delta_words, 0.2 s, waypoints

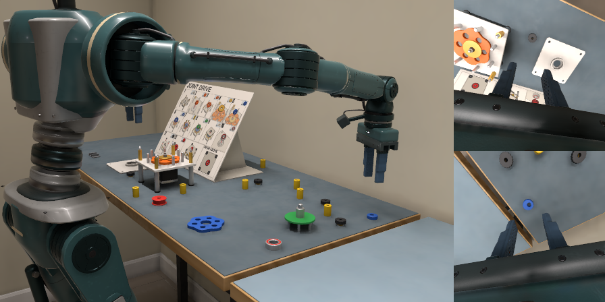R 357 343 1142, -1 100 0, -24 0 97, 42. L -288 268 1504, 1 100 0, -65 1 76, 41. Base. Camera 455, 0 24 97, 100 0 0

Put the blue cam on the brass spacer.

R right 2 down 44 near 4 cw 1 open 3 L left 39 down 2 away 25 cw 1 tipleft 1 close 5 B500500500
